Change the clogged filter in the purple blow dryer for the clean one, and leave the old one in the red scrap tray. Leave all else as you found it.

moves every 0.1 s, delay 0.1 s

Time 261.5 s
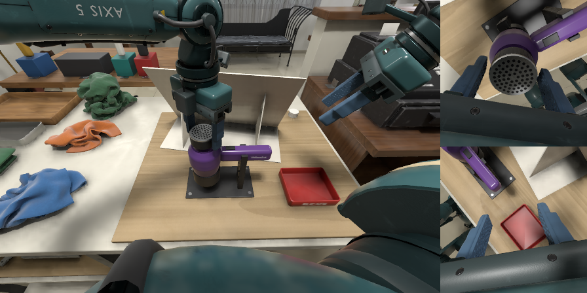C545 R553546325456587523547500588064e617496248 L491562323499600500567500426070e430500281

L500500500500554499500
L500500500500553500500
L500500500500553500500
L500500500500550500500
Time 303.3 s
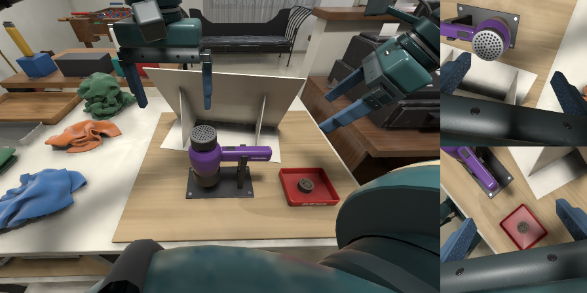C545 R553546325456586524547500588110e621555286 L479541323500600500400500504110e420503279

hold
hold
hold
hold
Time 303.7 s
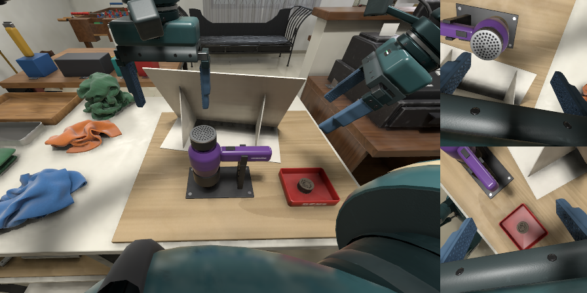C545 R553546325456586524547500588110e621555286 L478541323500600500400500504110e420503279

hold
hold
hold
hold
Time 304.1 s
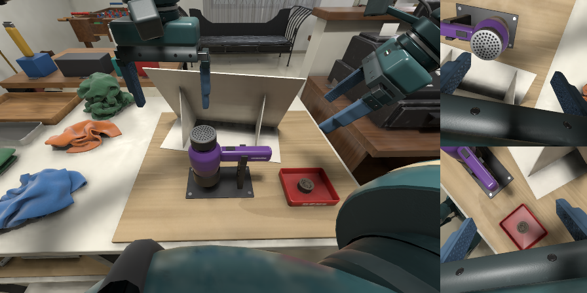C545 R553546325456586524547500588110e621555286 L478541323500600500400500504110e420503279

done
